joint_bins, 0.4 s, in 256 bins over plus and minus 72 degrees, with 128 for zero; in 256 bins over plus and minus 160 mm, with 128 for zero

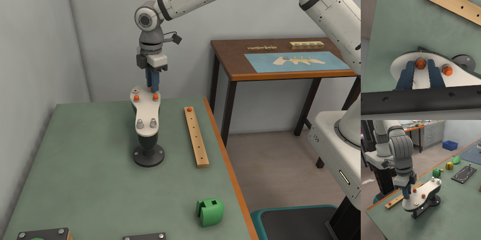R joints 21 45 73 -1 61 -50, 673 -232 939, 0 -1 -100, -49 87 -1, 24. Torso joints 480. Camera 666 557 1404, -9 -79 -61, -100 9 2

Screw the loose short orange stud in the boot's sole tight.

128 128 128 129 128 39 56 128
